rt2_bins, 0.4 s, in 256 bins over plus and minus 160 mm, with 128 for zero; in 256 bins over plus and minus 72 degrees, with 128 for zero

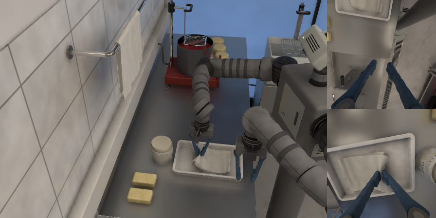R 446 -80 61, 0 0 -100, 96 -29 0, 4. L 359 250 254, 0 0 -100, -95 30 0, 33. Camera 731 1034 1168, -9 -80 -60, -99 12 -2

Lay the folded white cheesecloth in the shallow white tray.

0 147 122 106 128 128 128 225 128 128 128 128 128 128 187
